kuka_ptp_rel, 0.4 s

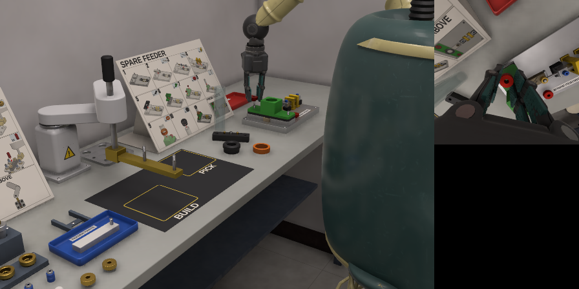R joints 152 39 -3 108 -47 -46 -117, 655 -497 947, 0 0 -100, -77 -63 0, 25. Torso joints 605. Base. Camera -132 960 1449, 50 -78 -38, -84 -54 0

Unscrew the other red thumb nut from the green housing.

PTP_REL {A1 7.47, A2 -0.62, A3 -5.06, A4 1.33, A5 2.90, A6 -3.06, A7 4.39}
GRIP(15.4)
